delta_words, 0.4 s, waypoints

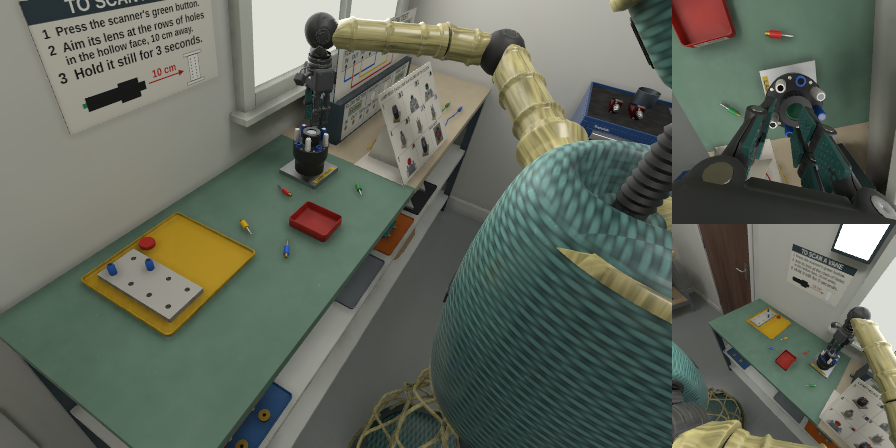R -4 529 1064, 1 100 1, -51 0 86, 30. Camera 743, 7 66 75, 99 -10 0

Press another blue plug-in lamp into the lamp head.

R left 88 down 11 near 120 cw 6
